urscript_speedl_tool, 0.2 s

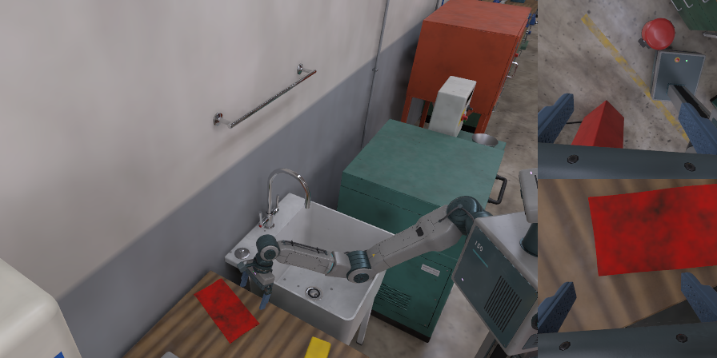R -33 1198 950, -24 96 -17, -59 0 81, 110. L 559 600 215, 0 100 0, -21 0 98, 110. Camera 2189, 1 59 81, 100 -2 0

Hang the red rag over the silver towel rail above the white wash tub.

speedl(in_tool([0.052, -0.008, 0.040, -0.01, -0.04, -0.07]), a=5) # right
rq_move(0) # right
speedl(in_tool([0.000, 0.000, 0.000, 0.00, 0.00, 0.00]), a=5) # left
rq_move(0) # left
